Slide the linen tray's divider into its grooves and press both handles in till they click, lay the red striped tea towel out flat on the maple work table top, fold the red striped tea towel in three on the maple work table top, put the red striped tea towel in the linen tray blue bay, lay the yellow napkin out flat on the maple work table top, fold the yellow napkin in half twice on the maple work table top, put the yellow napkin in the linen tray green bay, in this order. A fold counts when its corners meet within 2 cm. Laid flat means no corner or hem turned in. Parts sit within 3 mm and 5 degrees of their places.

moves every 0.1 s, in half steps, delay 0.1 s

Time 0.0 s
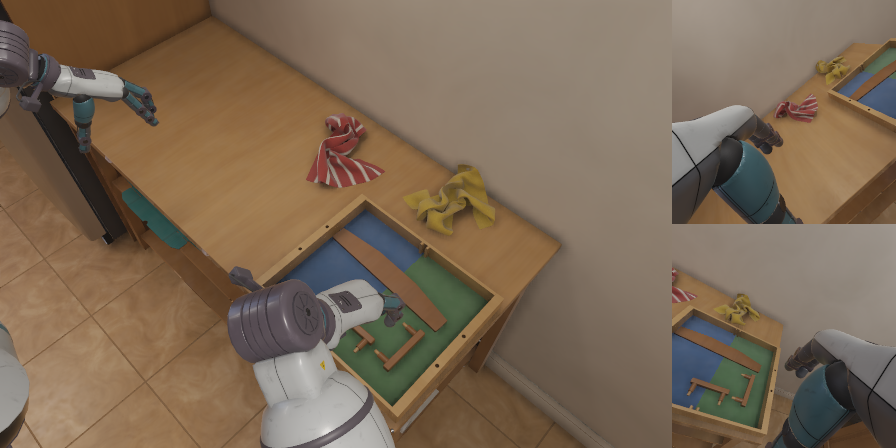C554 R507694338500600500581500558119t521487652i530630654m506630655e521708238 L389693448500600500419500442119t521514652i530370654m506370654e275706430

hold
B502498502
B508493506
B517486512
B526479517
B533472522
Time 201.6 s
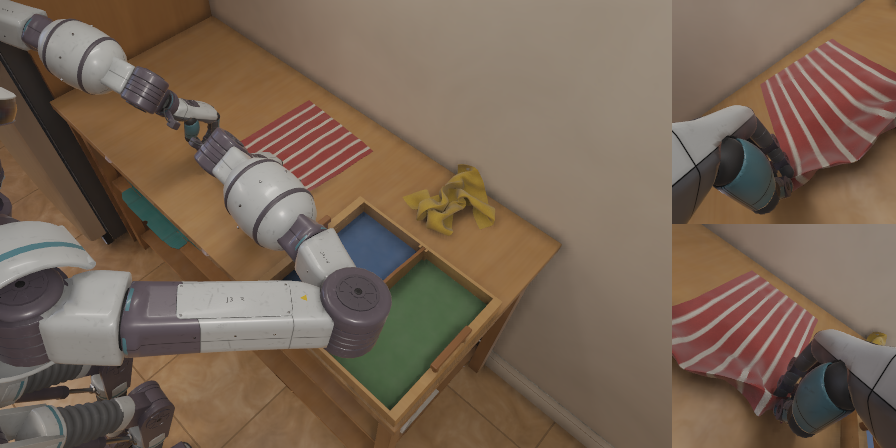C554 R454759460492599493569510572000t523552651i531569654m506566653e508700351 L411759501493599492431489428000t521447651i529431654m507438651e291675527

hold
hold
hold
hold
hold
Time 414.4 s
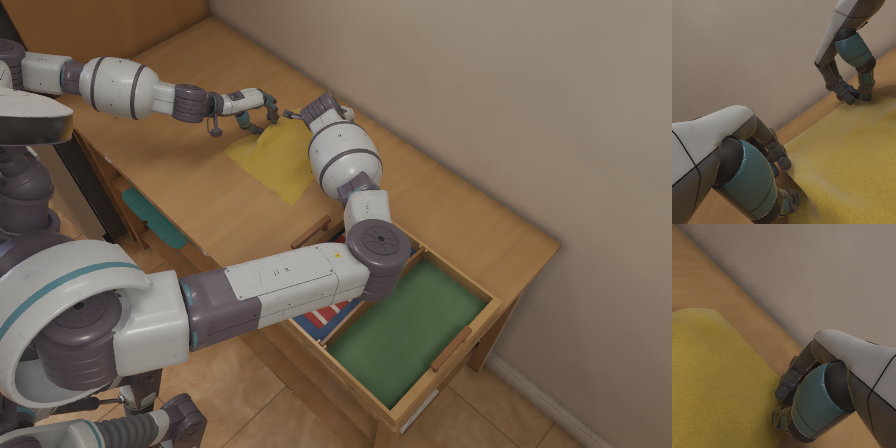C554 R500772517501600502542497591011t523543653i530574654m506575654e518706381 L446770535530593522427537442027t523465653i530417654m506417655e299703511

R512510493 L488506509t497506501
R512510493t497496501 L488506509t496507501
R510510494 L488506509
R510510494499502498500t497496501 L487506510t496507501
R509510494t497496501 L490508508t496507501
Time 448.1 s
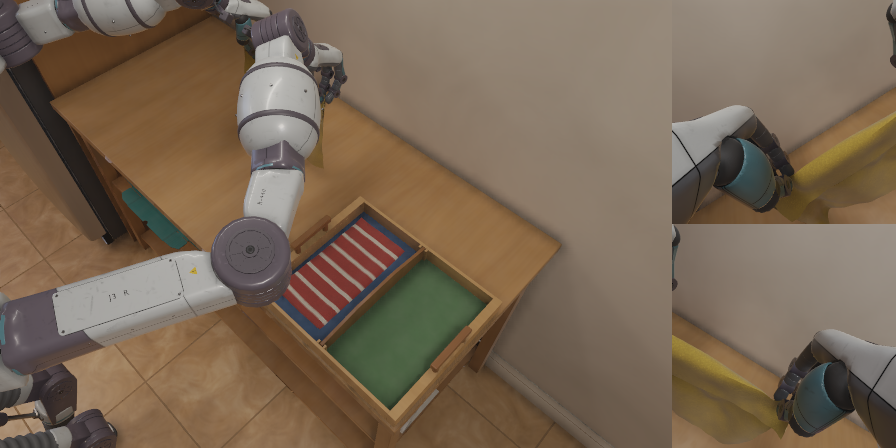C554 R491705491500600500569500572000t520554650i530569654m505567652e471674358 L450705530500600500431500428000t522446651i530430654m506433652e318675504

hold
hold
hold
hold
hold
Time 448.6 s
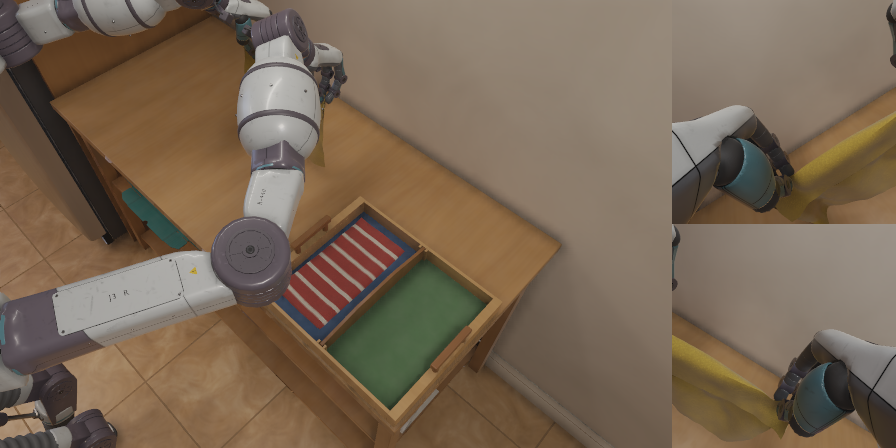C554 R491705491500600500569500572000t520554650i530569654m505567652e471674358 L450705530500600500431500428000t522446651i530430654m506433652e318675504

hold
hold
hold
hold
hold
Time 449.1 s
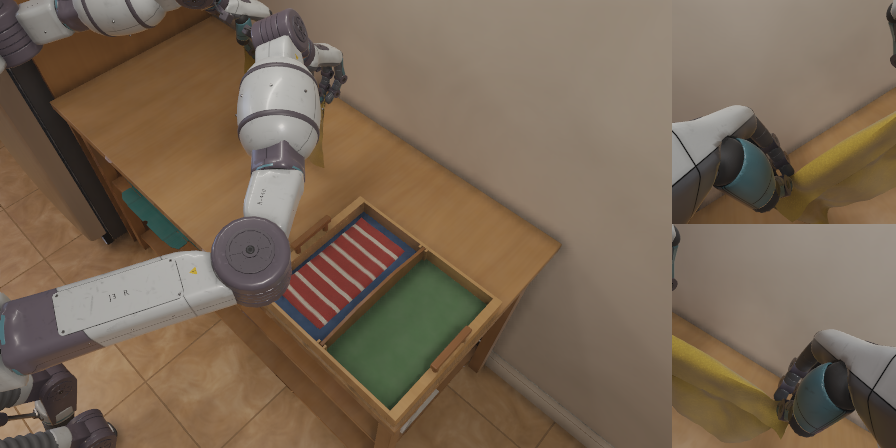C554 R491705491500600500569500572000t520554650i530569654m505567652e471674358 L450705530500600500431500428000t522446651i530430654m506433652e318675504

hold
hold
hold
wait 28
R451484447e518490448 L451482448e450492516
R399468392 L400462396
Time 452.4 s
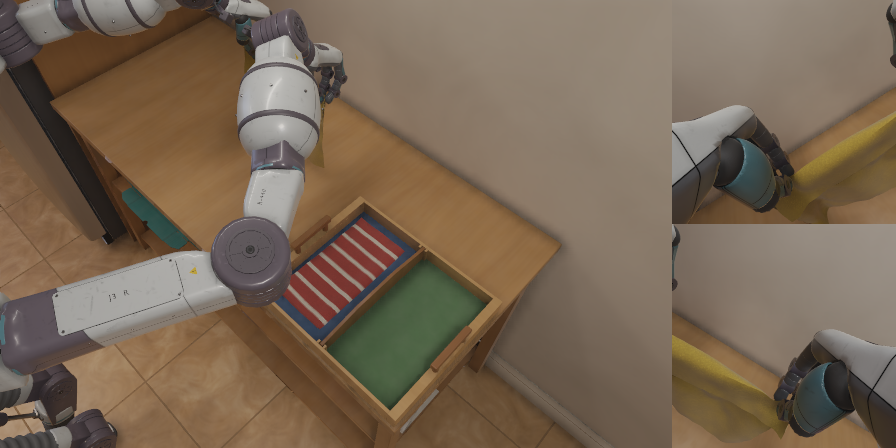C554 R490705491500600500569500572000t520554650i530569654m505567652e471674358 L449705529500600500431500428000t522446651i530430654m506433652e318675504

R363462352e533488379 L364454359e383488525
R351486342 L352478342
R347526339e517510387 L348522335e389510512
R412552410 L413548406
R529538536 L532536530
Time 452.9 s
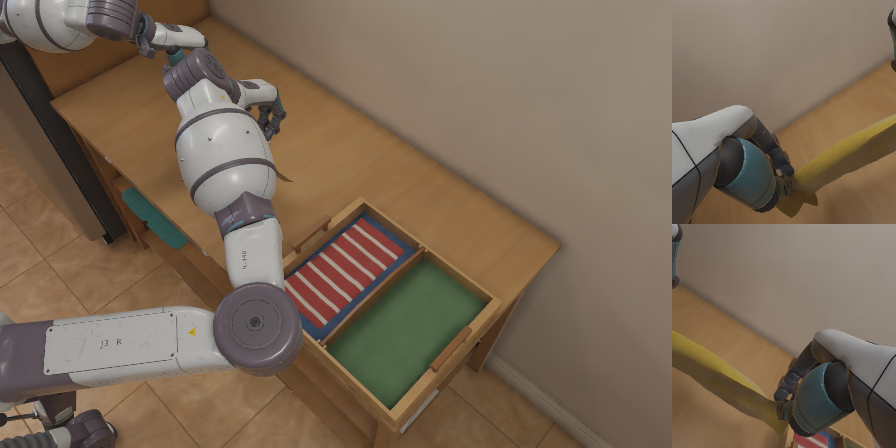C554 R456704454501600502569498572000t520554650i530569654m505567652e477674331 L415703493502600502431503428000t522446651i530430654m506433652e292676509

R624530638i499482492e487508596 L628530632e593506491
R652524665 L657526661i499514495
R636510646e476492611 L640512644e613492481
R613492621 L616490617
R604482609i501481492 L603480607m500503499e610484467
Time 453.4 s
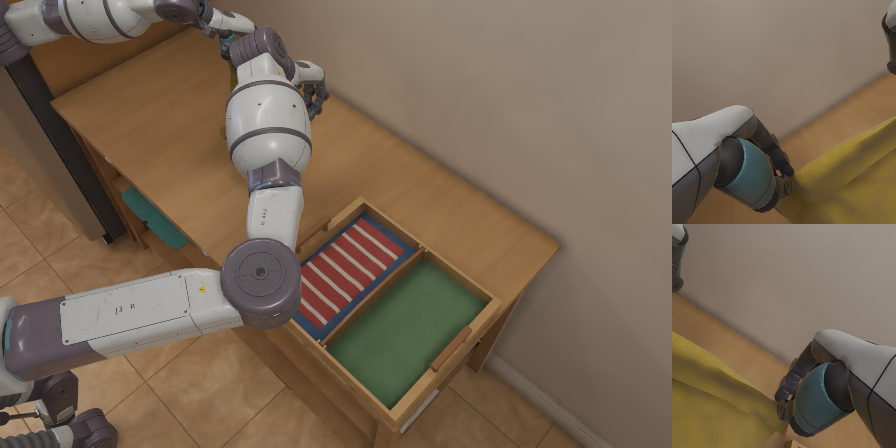C554 R483710484498600498569503572000t520554650i528569654m505567652e474675349 L444708523498600498431497428000t521446651i529430654m506433652e309677507

R581490584 L583488583i500515494
R513514510 L514514514
R442538431e532526418 L441534440e421526528
R399532381 L396530395
R386522371e535520383 L386518382e389520529
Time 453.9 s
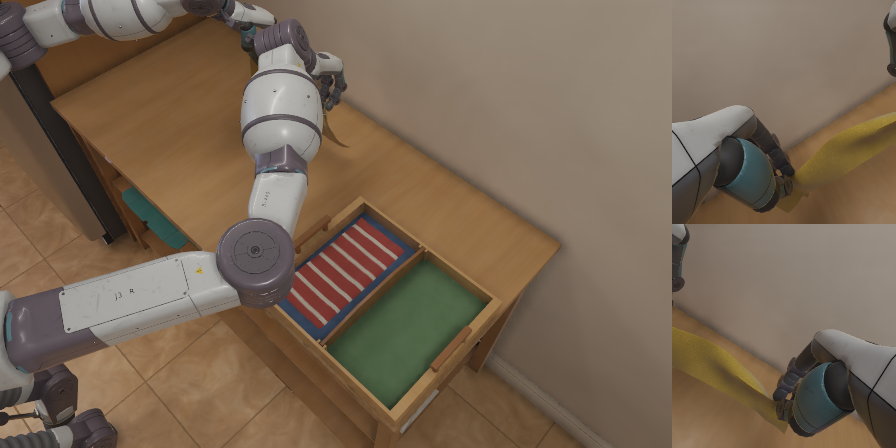C554 R488712489499600499569501572000t521554650i531569654m505567652e471675358 L449711528499600500431499428000t522446651i530431654m506434652e319677504

R414606403 L409602407
R459740452e502608445 L450730451t502484494e438604501
R465770462 L460762460
R435672434e501570437 L439670434e434572496
R414548409 L417556411m500504499
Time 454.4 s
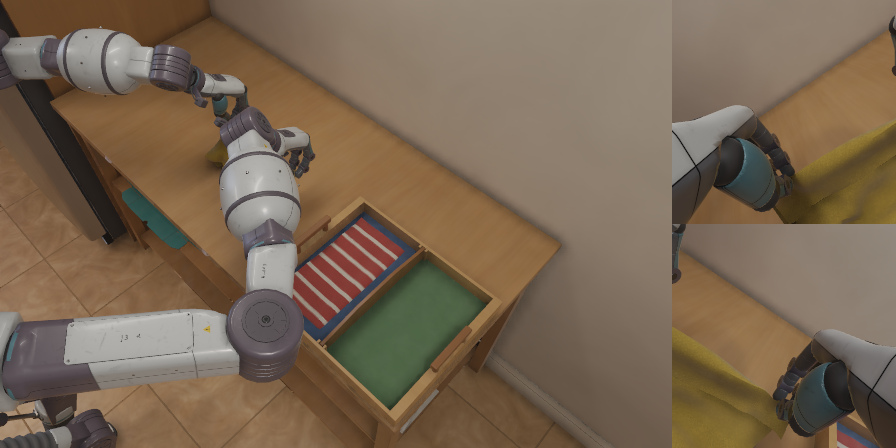C554 R471752470500600499569501572000t521554650i531569654m505567652e475694337 L431749509500600500431500428000t522446651i530431654m506433652e298695507

R417496412 L416504415
R449494447 L446500446e466502501
R485510484 L483510485
R504514505
Lt502484493
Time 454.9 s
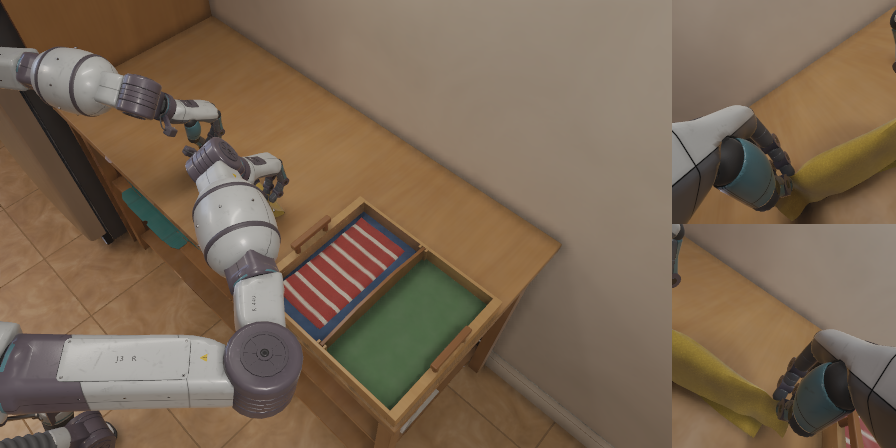C554 R457754456500600501569499572000t521554650i531569654m505567652e475697326 L417752495501600501431501428000t522446651i530431654m505434653e286698507

hold
L496494495
hold
R501502502 L500504500
R501502502 L500502500
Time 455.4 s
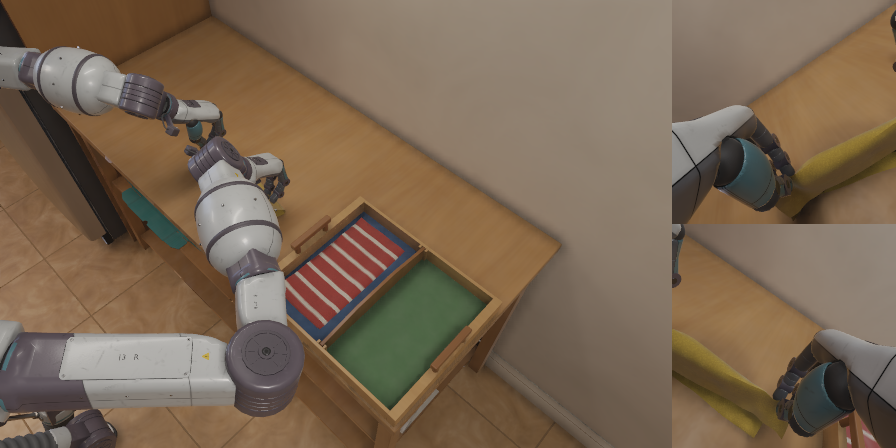C554 R457754456500600500569500572000t521554650i531569654m505567652e475697326 L417752495500600500431500428000t522446651i530431654m505434653e287698507

R497498499
hold
R499498498
hold
L500502500
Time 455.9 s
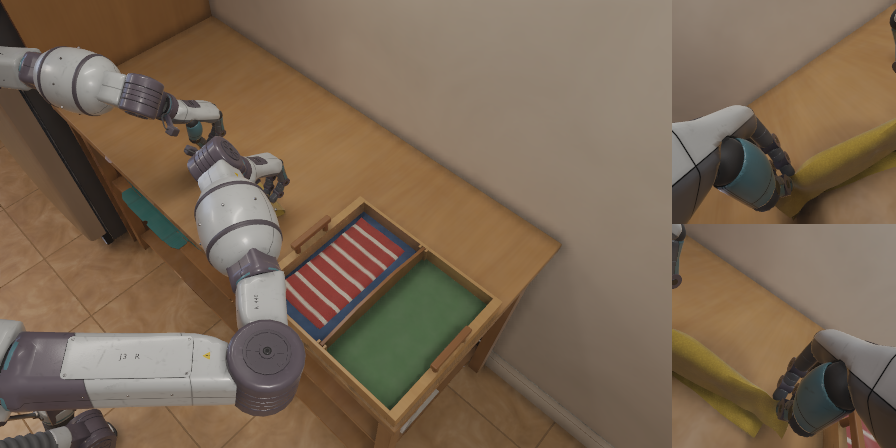C554 R457753456500600500569500572000t521554650i531569654m505567652e476697326 L417752495500600500431500428000t522446651i530431654m505434653e286698507

hold
hold
hold
hold
hold
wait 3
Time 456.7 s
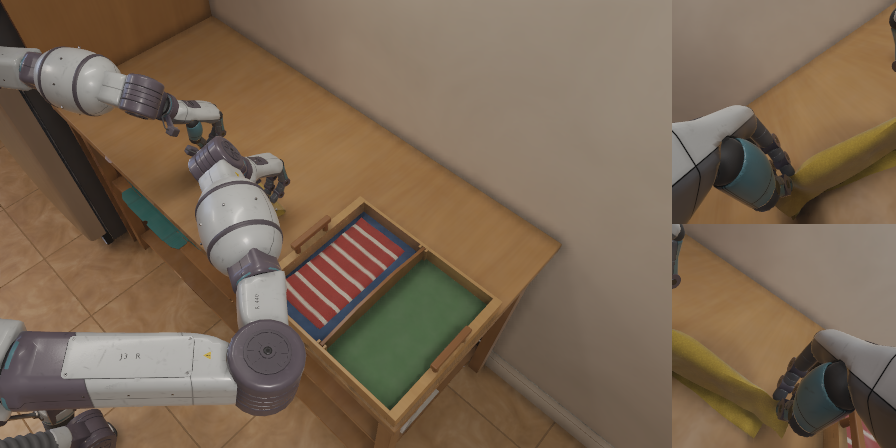C554 R457754456500600500569500572000t521554650i531569654m505567652e476697326 L417752495500600500431500428000t522446651i530431654m505434653e286698507

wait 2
R501490502 L501492502
R501478504 L501482504
R503460507e505476507 L504462505
R504448509 L505448507
R508436510 L507438508
R511432511 L508436510e510466504
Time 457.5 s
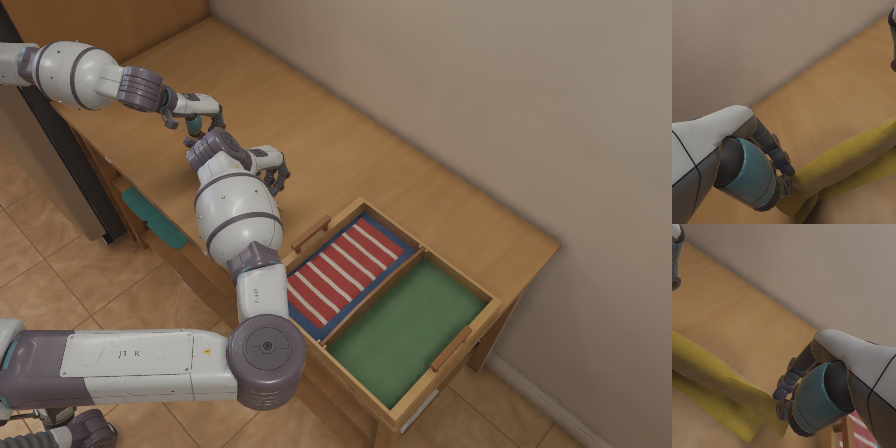C554 R458747457500600500569500572000t521554650i531569654m505567652e476693327 L418746496500600500431500428000t522446651i530431654m505434653e287696508

R512432514 L513436512
R514434518 L517434517
R520438522e502468521 L522440522
R528440526 L523440525e520470503
R528444527 L524442527
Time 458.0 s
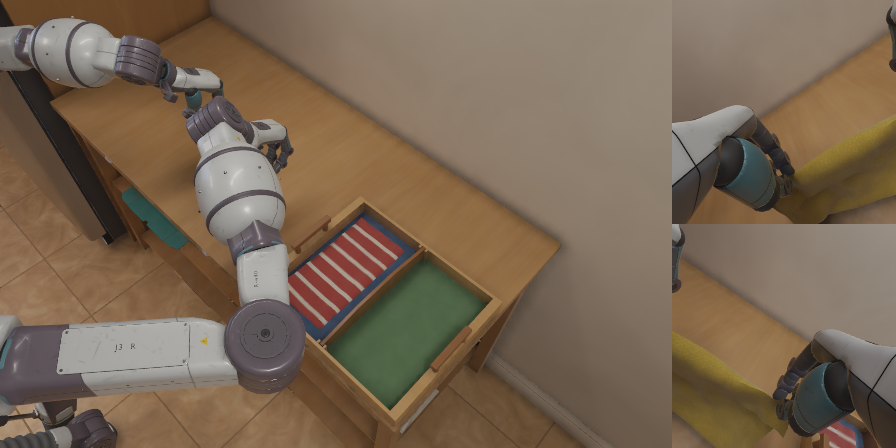C554 R461730461500600500569500572000t521554650i531569654m505567652e477686331 L421730500500600500431500428000t522446651i530431654m505434653e291689509

R526442528 L524440527
R526444528 L526446528
R529444529 L527446530
R532450530 L530454533e527472498
R535460533 L532460537
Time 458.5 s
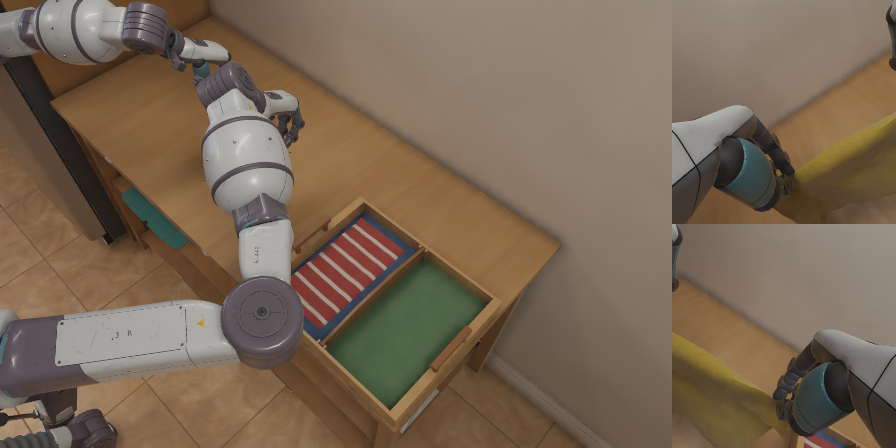C554 R469715469499600500569501572000t521554650i531569654m505567652e476679338 L428714507500600500431500428000t522446651i530431654m505434653e298681509

R540470540 L538470541
R543476548e492484540 L543478543
R544480551 L546482546
R543484549 L547484548e542486492
R542488546 L543482548
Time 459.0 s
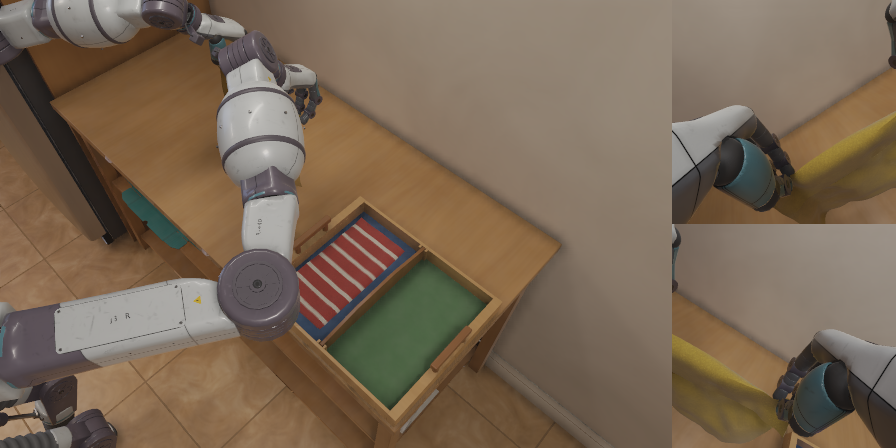C554 R479708479499600499569501572000t521554650i531569654m505567652e474675348 L438708518499600499431499428000t521446651i530431654m505434653e308677507

R539488543 L539482543
R532490532 L529488534
R522492522 L522494523
R510496509 L511498511
R503498503
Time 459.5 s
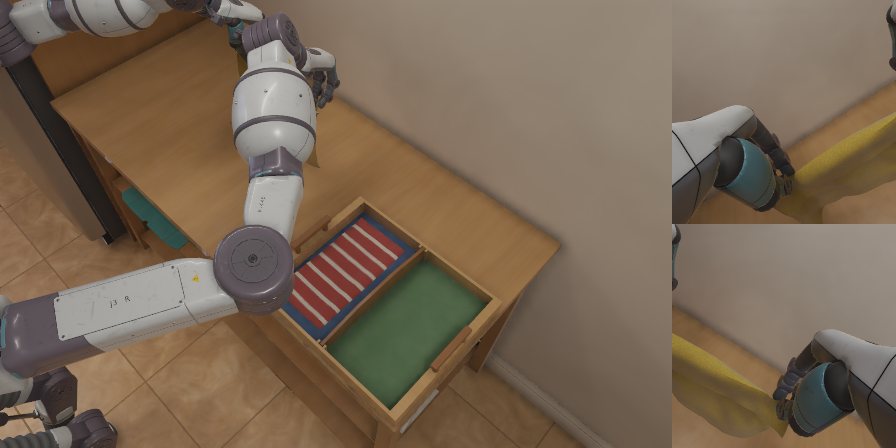C554 R487705487499600499569501572000t521554650i531569654m505567652e472674355 L446705526499600499431499428000t521446651i530431654m505434653e315676505

hold
hold
Li499515494
hold
hold
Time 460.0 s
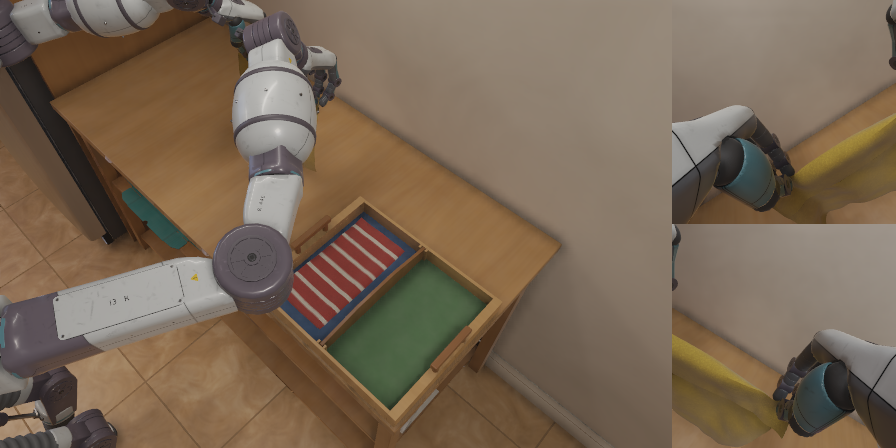C554 R487705488500600500569500572000t521554650i531569654m505567652e472674355 L446705527500600500431500428000t521446651i530431654m505434653e315676505

R501502502 L501500504
R501502502 L503500503
R501502502
hold
hold
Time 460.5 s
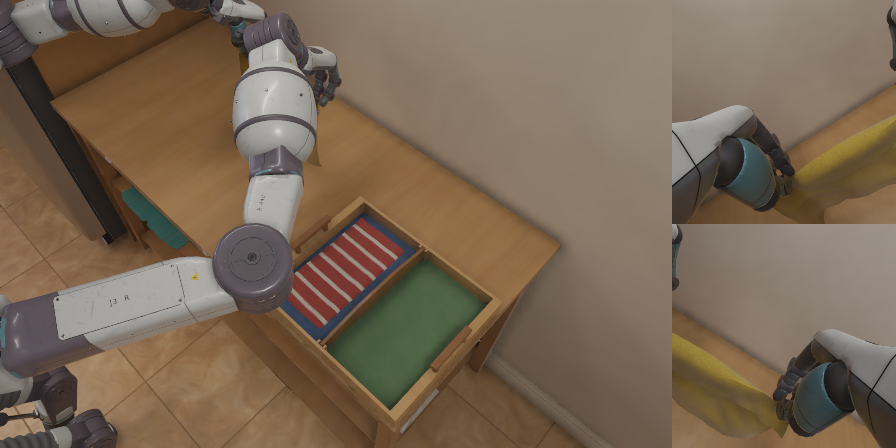C554 R487706488500600500569500572000t521554650i531569654m505567652e472674356 L447705527500600500431500428000t522446651i530431654m505434653e316676505

R500500500
hold
hold
hold
hold
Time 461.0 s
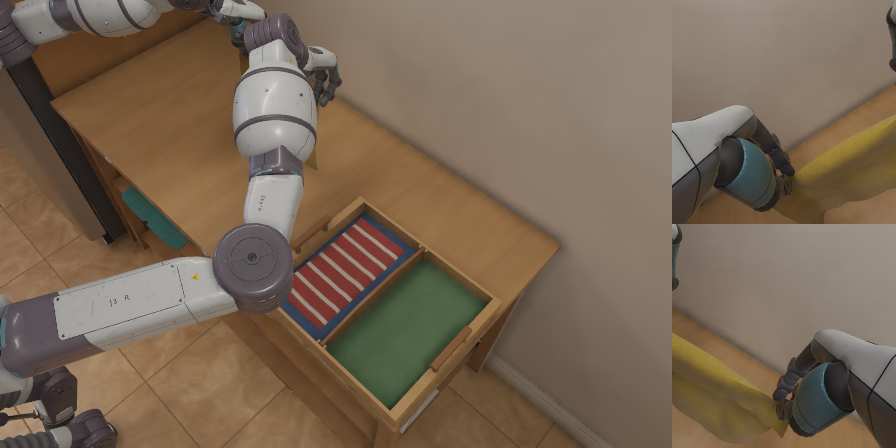C554 R488706488500600500569500572000t521554650i531569654m505567652e472674356 L447705527500600500431500428000t521446651i530431654m505434653e316676505

hold
hold
hold
hold
hold
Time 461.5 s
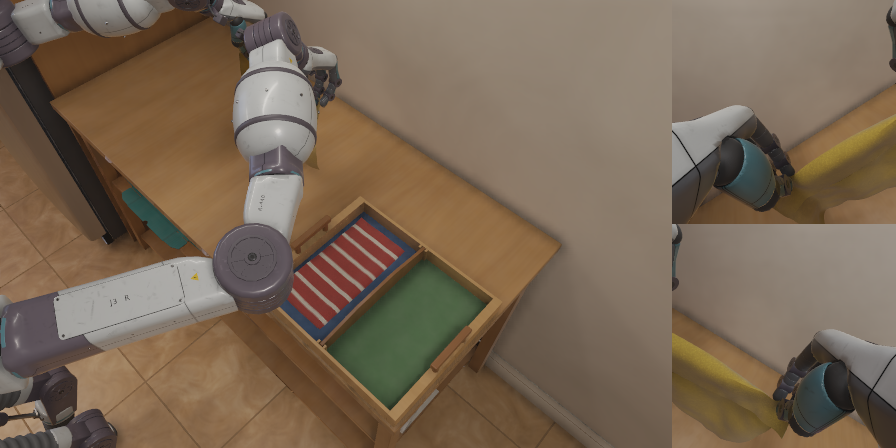C554 R488706488500600500569500572000t521554650i531569654m505567652e472674356 L447705527500600500431500428000t521446651i530431654m505434653e316676505

hold
hold
hold
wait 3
R501500508 L501502508
R501500519e493492516 L501502519
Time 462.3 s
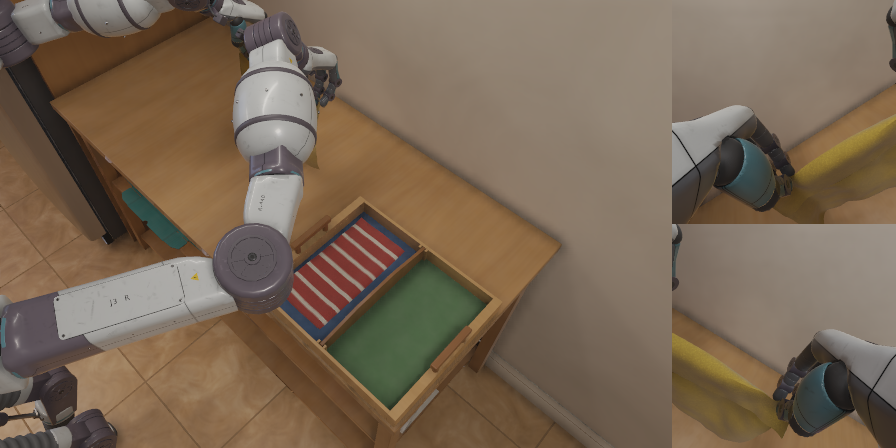C554 R488706488500600500569500572000t521554650i531569654m505567652e472674356 L447705527500600500431500428000t521446651i530431654m505434653e316676505

R501502534 L503504533
R501502545 L501506545
R500506554 L502510553
R503502557 L504508559
R504500559 L503506557
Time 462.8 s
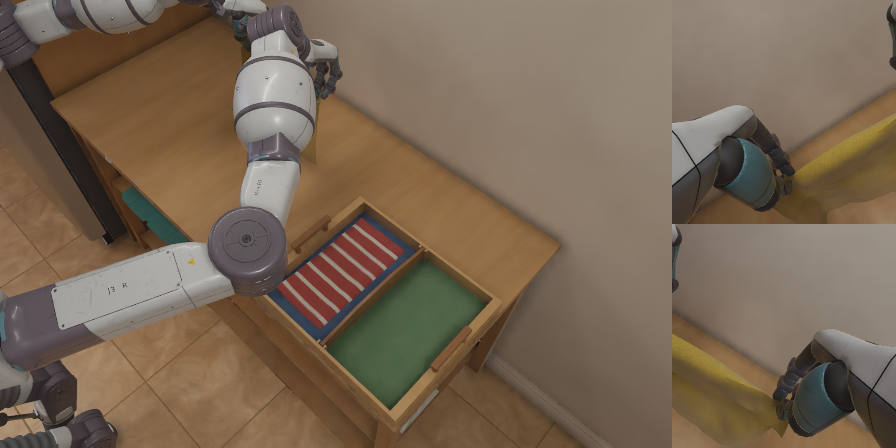C554 R488706498499600500569501572000t521554650i531569654m505567652e467673367 L448706537500600500431500428000t521446651i530431654m505434653e318676504

R504500559 L501506556e508494499
R504502559e469490558 L501504556
R503506557 L502506558
R505504556 L504510554
R503516551 L505520550
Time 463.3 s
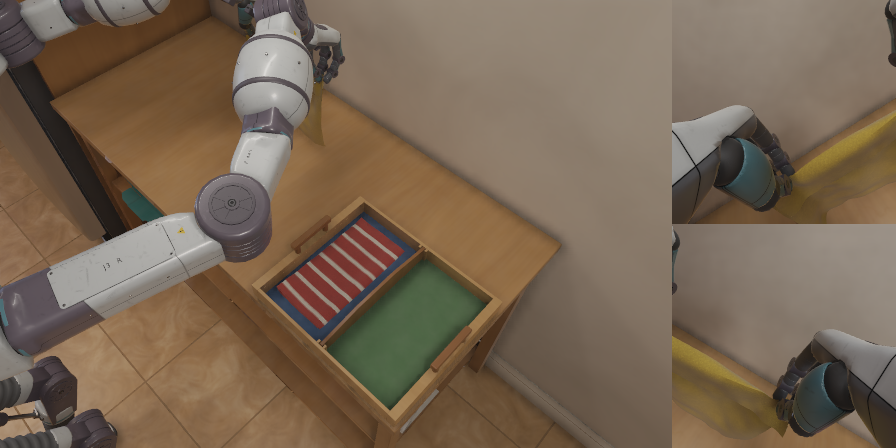C554 R489706511499600499569501572000t521554650i531569654m505567652e461671379 L448707550500600500431499428000t521446651i530431654m505434653e320675504

R502526542 L504530542
R499536530 L500538532
R497540514 L500546517
R496538501 L500542504
R499534486 L500538489
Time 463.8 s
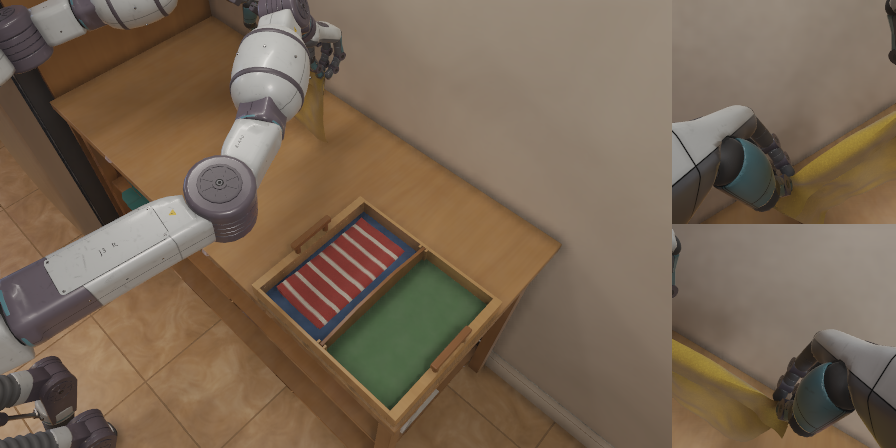C554 R489713521499600499569501572000t521554650i531569654m505567652e455674388 L449715560500600500431499428000t521446651i530431654m505434653e324678502

R501530476 L498534479
R500528468e524514464 L498530473
R500528468 L499530470
R497524467 L500526468
R499522466 L500522468
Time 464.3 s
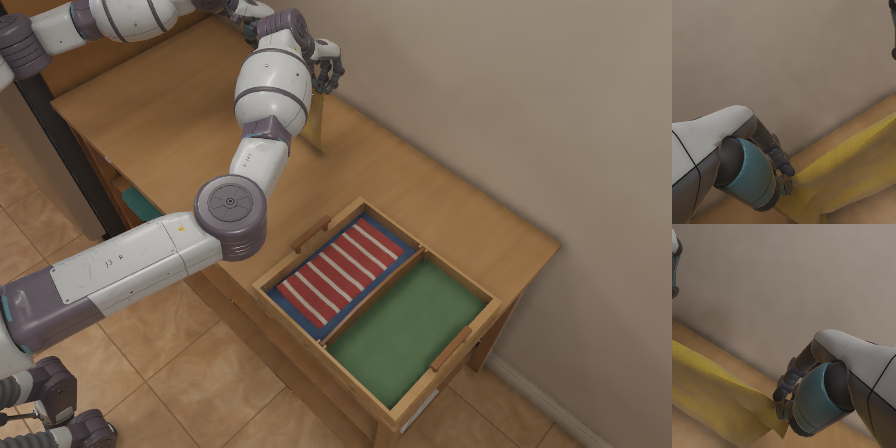C554 R489721515500600500569500572000t521554650i531569654m505567652e459678381 L449724555500600500431500428000t521446651i530431654m505434653e320683503

R500514463 L501514465
R500510461 L501510461e489502504
R501508459e522502459 L500506457
R500508457 L500506457
R501504459 L502504456
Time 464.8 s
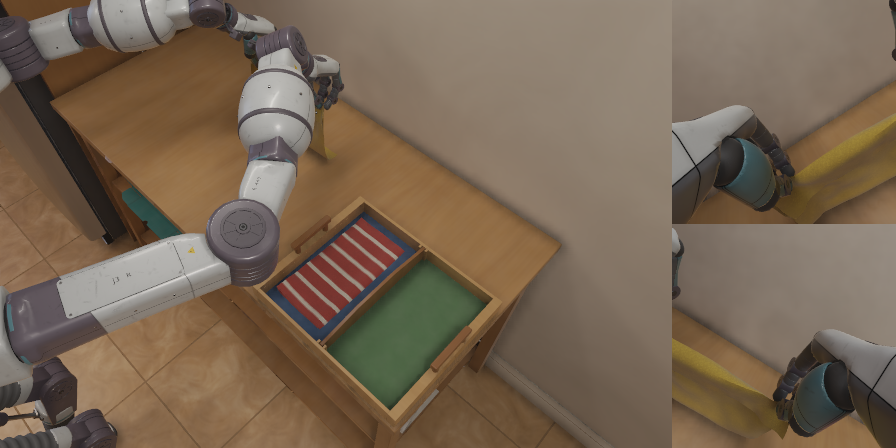C554 R489725505500600500569500572000t521554650i531569654m505567652e466681369 L449728544500600500431500428000t521446651i530431654m505434653e317685504

R501512459 L502508456
R501512461 L498508458
R498512462 L495510461
R493516462 L491512461
R488518464 L488512460
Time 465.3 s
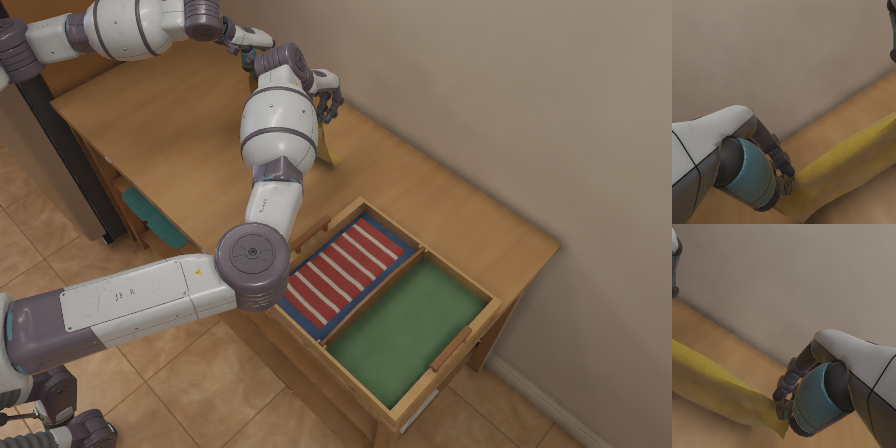C554 R489727496500600500569500572000t521554650i531569654m505567652e469683361 L448730535500600500431500428000t521446651i530431654m505434653e315687504

R490520465 L487514462
R489518468 L490516465
R494516474e509500475 L494514474
R496510484 L495508483e494498502
R498504494
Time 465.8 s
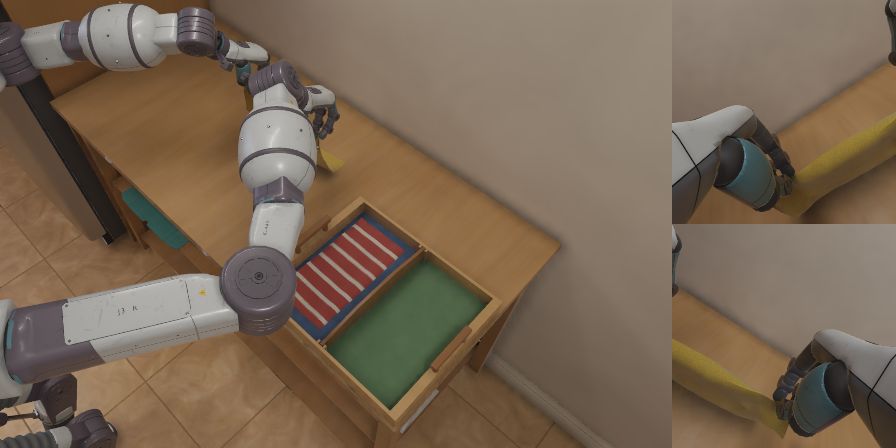C554 R486732487500600500569500572000t521554650i531569654m505567652e472686352 L446733526500600500431500428000t521446651i530431654m505434653e312690505

R499500498 L499498498
hold
hold
hold
hold
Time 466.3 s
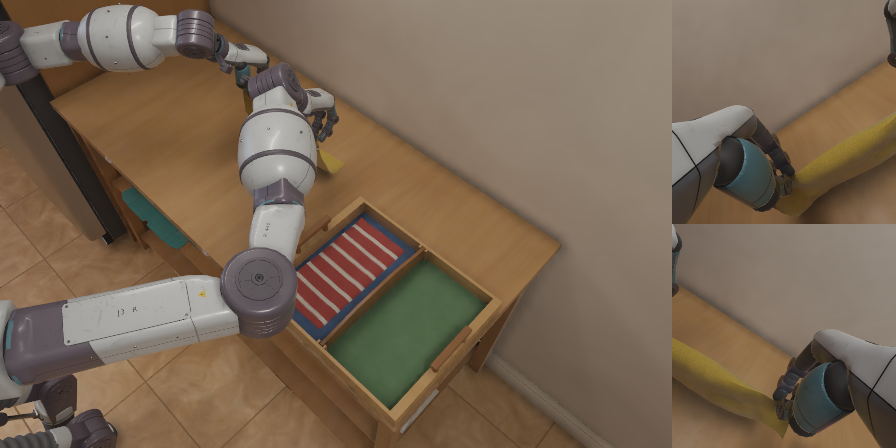C554 R486732486500600500569500572000t521554650i531569654m505567652e472686352 L445733525500600500431500428000t521446651i530431654m505434653e311689505

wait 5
R496504495498500501500 L495504498498500501500
R490508491497500503500 L491508493497500503500
R483516485495500504500 L483514485495500504500
R479522480494500507500 L480518478494500507500
R475528476492500507500 L474524474492500507500
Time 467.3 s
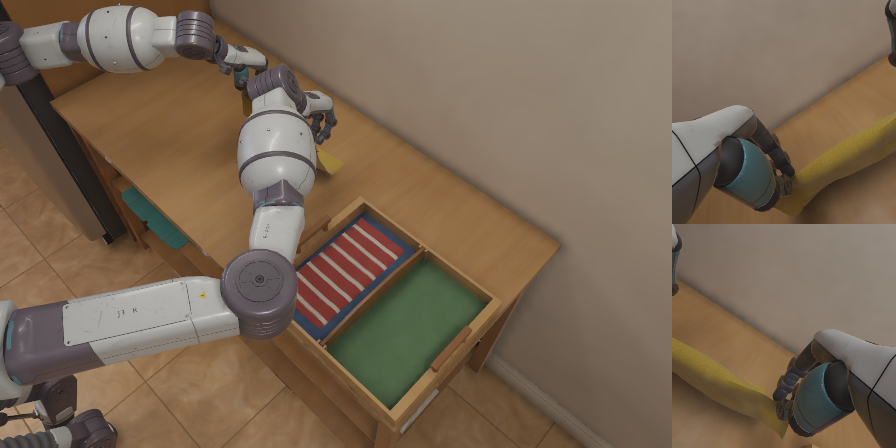C554 R484734485498600498569503572000t521554650i531569654m505567652e473686351 L444735523498600498431498428000t521446651i530431654m505434653e311690505

R474530472490500508500 L474524472490500508500
R474530472490500508500 L472524473490500508500
R474530472490500508500 L474524472490500508500
R475528471491500510500 L474526472491500510500e490502502
R475528471491500510500 L474524472491500510500
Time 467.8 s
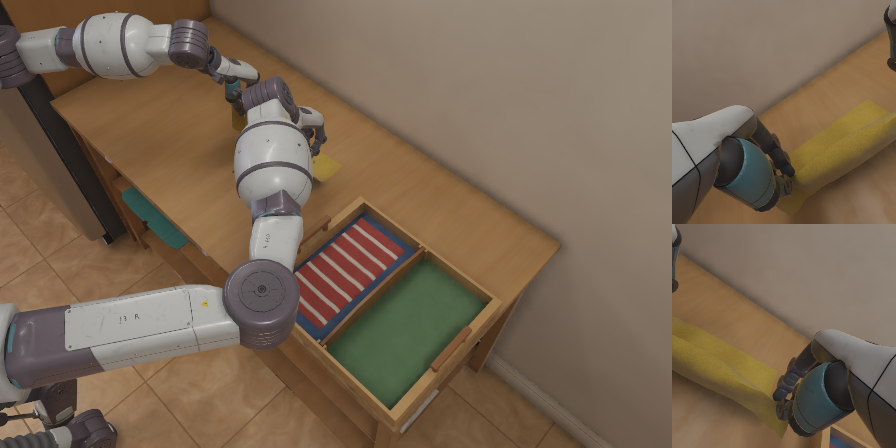C554 R477741478492599491569512571000t521554650i531569654m505567652e473689348 L437741516492599491431488428000t521446651i530431654m505434653e307692506

R474524472489500511500 L474520472489500511500
R470524473487500512500e501500497 L473522470487500512500
R472524473486500512500 L473522470486500512500
R473524470486500512500 L471522471486500512500
R473524470487500512500 L471520471487500512500
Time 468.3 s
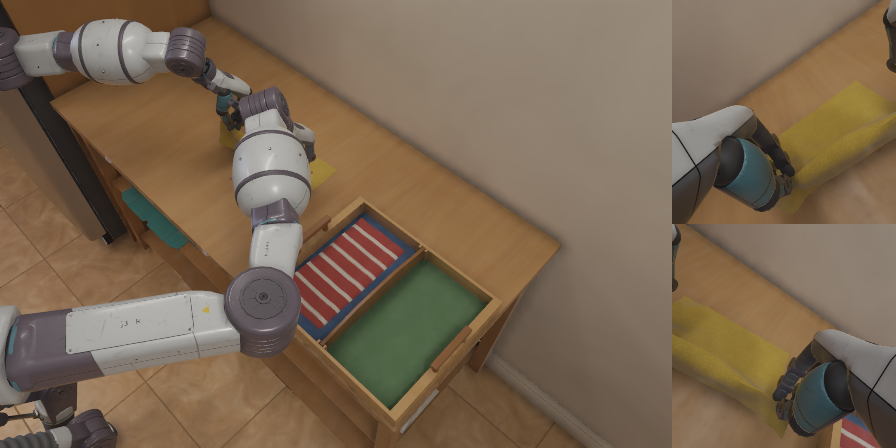C554 R470748470483597482567525570000t521554650i531569654m505567652e473691346 L429747508483597482433475430000t521445651i530431654m505434653e305694506

R473524470487500512500 L471520471488500513500
R472522468487500512500 L470518469488500513500e498500501
R472518468487500512500 L471514471487500512500
R470518469487500512500 L470512469487500512500
R468516468489500511500 L470512469489500511500
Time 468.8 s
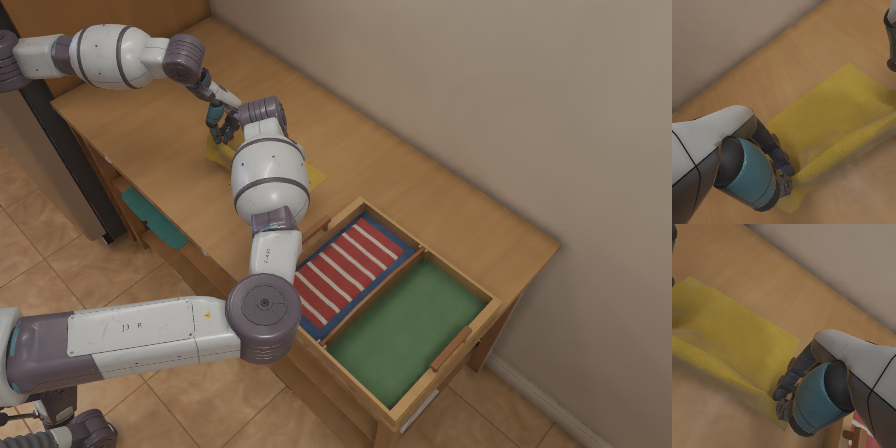C554 R462753461472592471564540566000t521554650i531569654m505567652e473694344 L421751500473592471437460434000t522445651i531430654m505434653e303696506

R470516469489500511500t504522491e502502488 L473512470489500511500
R475514469490500508500 L474508472490500508500
R480510478492500507500m501495498 L480506478492500507500
R483510485t504522490 L486506486
R491504495497500503500 L493504492497500503500
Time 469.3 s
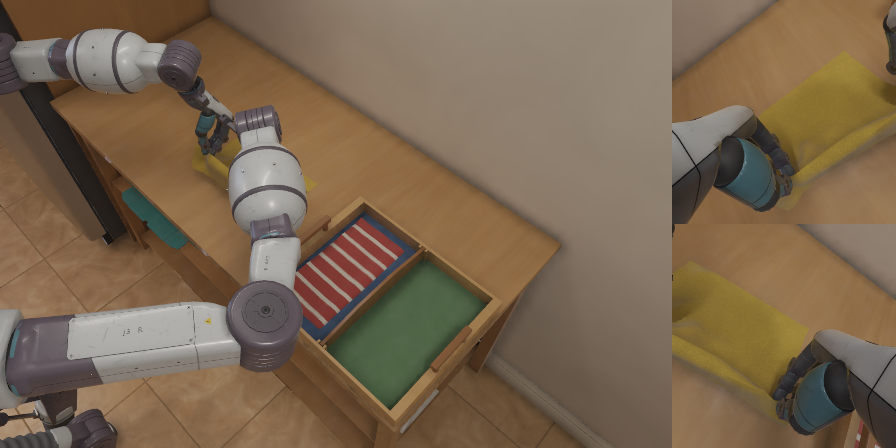C554 R455756454466587465561549563000t521555651i531569654m505567652e474695342 L415753493467587465440452437000t522445651i531430654m505434653e301697506

hold
hold
hold
hold
hold
R503504501 L503502503
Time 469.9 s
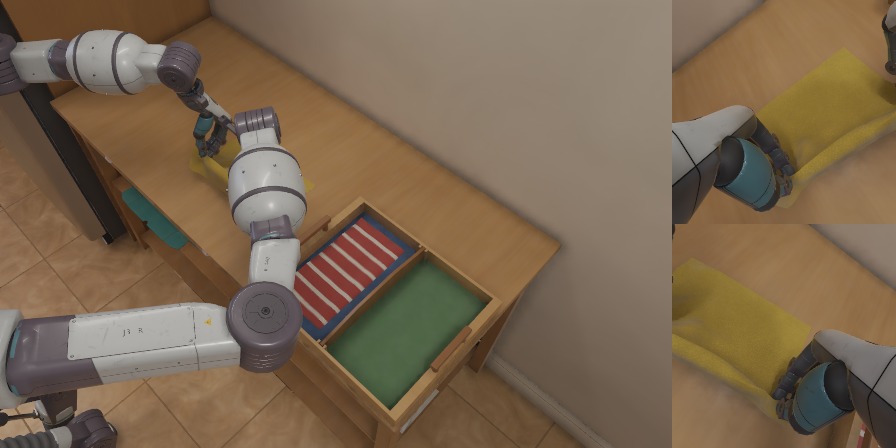C554 R454757453465586464560550562000t521555651i531569654m506567652e474696342 L414754492465587464440450437000t522445651i531430654m505434653e301697506

R503506503 L504506505
R507512506 L507512508
R507514508 L508518510
R511516511 L510520513
R512514513502500499500 L512520514502500499500
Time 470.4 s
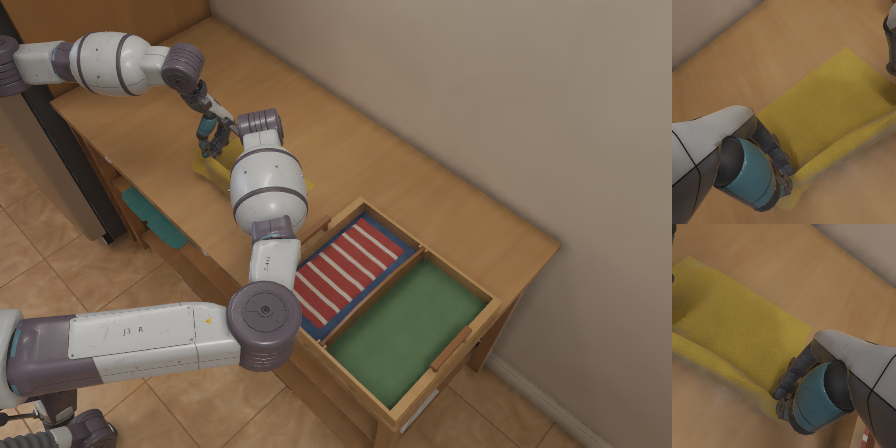C554 R456760455465586464560550562000t521555651i531569654m506567652e473697343 L415757494465586464440450437000t522445651i531430654m505434653e303699506

R512514514503500497500 L514516514503500497500
R514514514 L514514514503500497500
R514514514503500497500 L513514512505500496500e504498499
R513514512505500496500 L513516512505500496500
R511514511508500493500 L511518511508500493500
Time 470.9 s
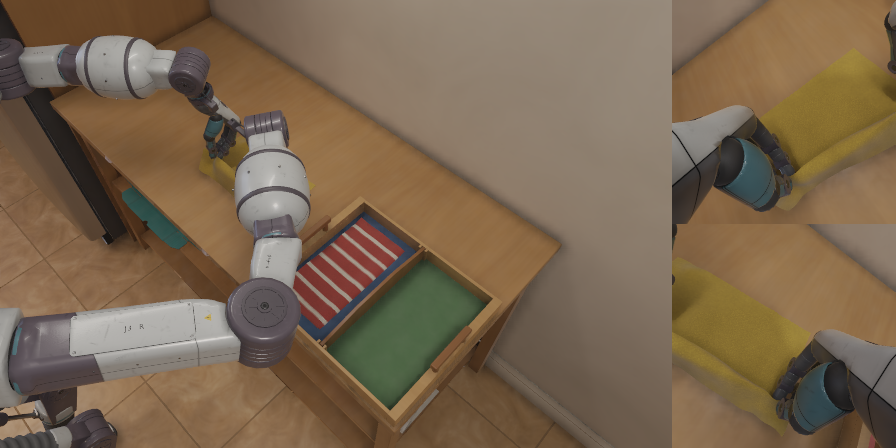C554 R459763458467588465561548563000t521555651i531569654m506567652e472698345 L418761497467588466439453436000t522445651i531430654m505434653e304700505

R508516510510500492500 L508522510509500490500
R508516510511500489500 L506520509511500489500
R507514508513500488500 L507518506511500489500
R507512506511500489500 L506516504510500492500
R506508504508500493500i498481492 L503510503508500493500
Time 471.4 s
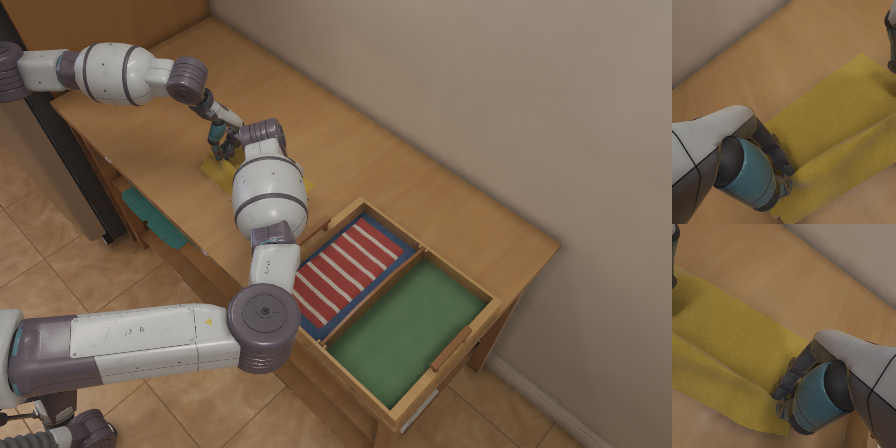C554 R462767461475593474565536567000t521555651i531569654m506567652e472700342 L421766500475593474436463433000t522445651i531430654m505434653e302702505

hold
hold
hold
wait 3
R497500497 L497500499498500501500
R493500494499500503500 L494500496497500503500
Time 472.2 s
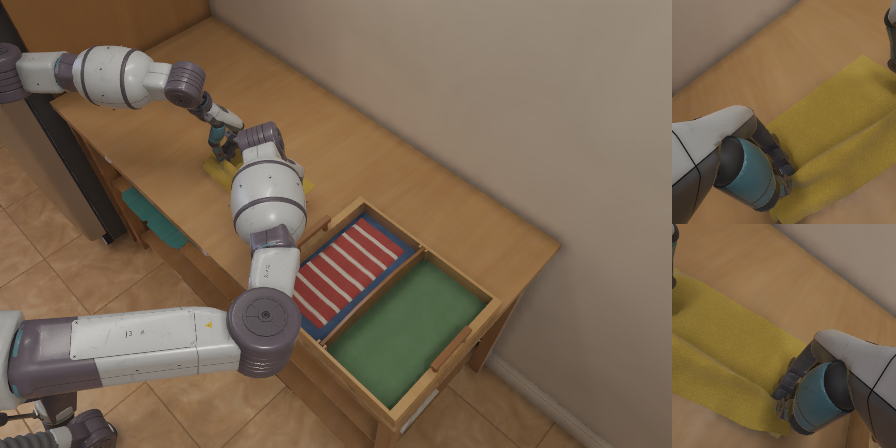C554 R462768461476594475565534568000t521555651i531569654m506567652e472701342 L421766500477594475435466432000t522445651i531430654m505434653e301703505

R490502491495500504500 L490502491497500503500
R487502488493500505500 L488502487495500504500
R485500484494500507500e504494499 L486502486494500507500
R484498483494500507500 L485500484492500507500e501496502
R486498480494500507500 L484500483494500507500
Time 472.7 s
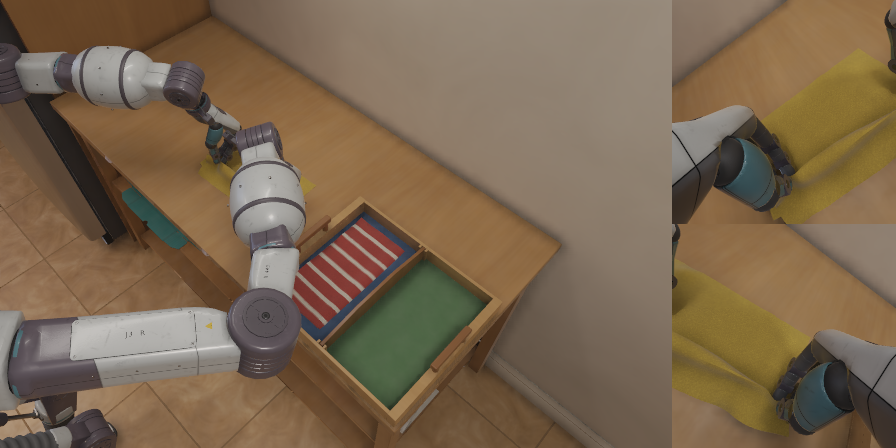C554 R459768459473592472564539566000t521555651i531569654m506567652e473700342 L419767498474592472436462433000t522445651i531430654m505434653e301703505

R484498483492500507500 L484498483494500507500
R484502483492500507500 L483502483494500507500
R485500484491500506500 L484502483492500507500
R485500484493500505500 L485502484491500506500
R486500486493500505500 L487502484493500505500
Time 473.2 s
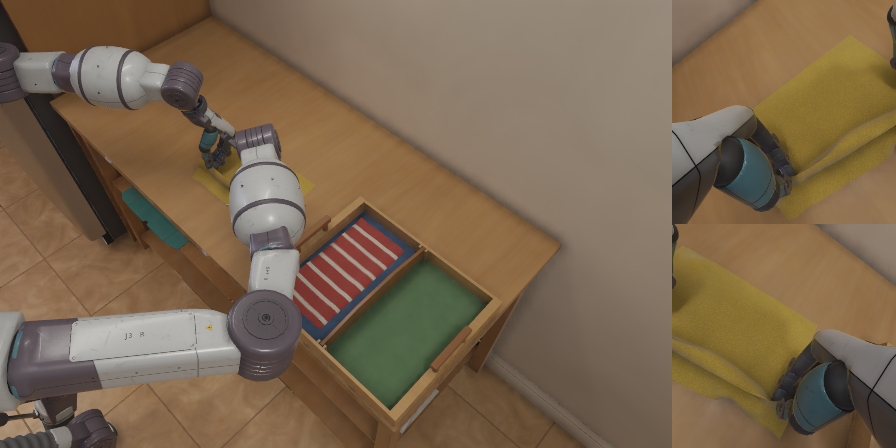C554 R455768454468589467562546564000t521555651i531569654m506567652e473700341 L414767493468589467439454436000t522445651i531430654m505434653e300703505

R489500489496500506500 L488502487495500504500
R493500492497500503500 L493502492497500503500
hold
R499502498498500501500
L500500500
